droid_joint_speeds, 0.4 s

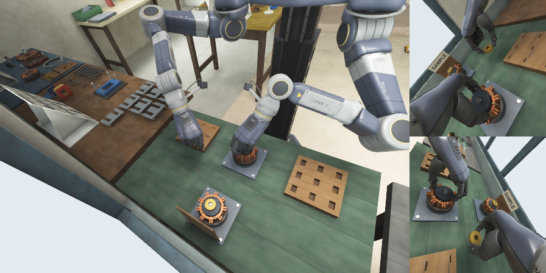R joints 53 100 -105 97 110 -38 -20, 499 -148 910, 0 0 -100, 57 82 0, 16, tips 15 24 124, 15 67 125, 6 45 63, -10 43 56, -22 41 52. L joints 27 60 -83 115 35 -85 53, 424 1 887, 0 0 -100, -91 42 0, 52, tips 15 -14 124, 23 -81 125, 6 -81 125, -10 -43 56, -22 -42 51. Torso joints 527. Base. Camera 780 165 1441, -46 -45 -77, -53 83 -17

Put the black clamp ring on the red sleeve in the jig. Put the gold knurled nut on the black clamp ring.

[0.00, 0.00, 0.00, 0.00, 0.00, 0.00, 0.00, 0.99, 0.000, 0.000, 0.000, 0.000, 0.000, 0.000, 0.000, 0.000, 0.000, 0.000, 0.000, 0.000, 0.000, 0.000, 0.000, 0.01, 0.00, 0.00, 0.00, 0.00, 0.00, 0.00, 0.39, 0.000, 0.033, 0.003, 0.000, -0.020, 0.000, 0.000, -0.020, 0.002, 0.000, 0.000, 0.000, 0.000, 0.000, 0.000, 0.000, 0.000, 0.000, 0.000]
